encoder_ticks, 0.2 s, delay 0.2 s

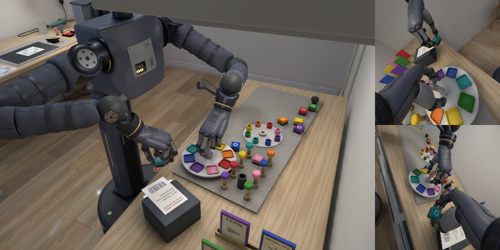R joints 35 87 -39 135 83 -52 4, 391 -257 913, 0 0 -100, 72 70 0, 25, tips 15 26 124, 24 66 125, 6 66 126, -10 43 56, -22 42 51. L joints 61 14 -65 95 75 -72 -19, 459 -93 873, -2 -1 -100, -1 100 -1, 46, tips 15 -16 124, 24 -76 126, 6 -77 125, -10 -41 63, -21 -39 58. Torso joints 631. Base. Camera 839 -716 1479, -49 66 -58, 82 57 -4
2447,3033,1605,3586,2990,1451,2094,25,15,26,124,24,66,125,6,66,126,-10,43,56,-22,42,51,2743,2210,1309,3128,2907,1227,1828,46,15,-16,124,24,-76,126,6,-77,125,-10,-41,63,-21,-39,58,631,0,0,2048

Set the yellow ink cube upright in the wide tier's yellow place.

2447,3033,1605,3586,2990,1450,2094,10,16,46,119,23,57,122,6,56,122,-11,42,56,-22,42,51,2824,2198,1361,3146,2960,1153,1887,44,15,-17,124,23,-77,126,6,-77,125,-10,-41,65,-21,-39,59,631,0,0,2048
